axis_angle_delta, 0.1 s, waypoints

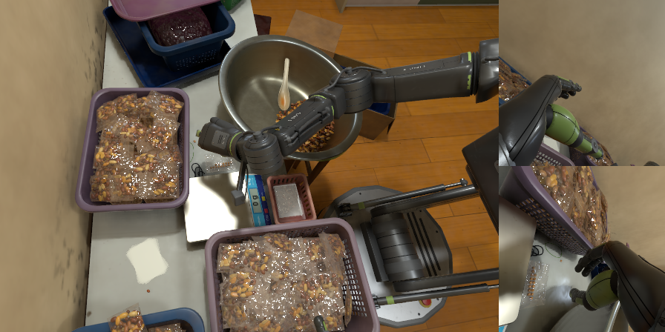R 604 -280 107, -15 -48 -87, 91 -40 7, 28, tips 15 25 124, 24 68 125, 6 68 125, -10 40 66, -21 39 60. L 538 164 275, 40 -91 13, -87 -42 -26, 96, tips 15 12 123, 21 -106 124, 4 -106 125, -13 -107 122, -28 -104 102. Camera 642 83 768, -15 -40 -90, -98 14 10

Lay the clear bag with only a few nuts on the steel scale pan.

right position: -0.2 -0.1 -1.4; rotation: 0.44 -0.87 -0.24 0.4; thumb: 0.0 0.1 -0.1; index: 0.0 0.0 0.0; middle: 0.0 0.0 0.0; ring: 0.0 0.0 0.0; little: 0.0 0.0 -0.1
left position: -0.1 -0.1 0.1; rotation: 0.47 -0.88 0.10 0.1
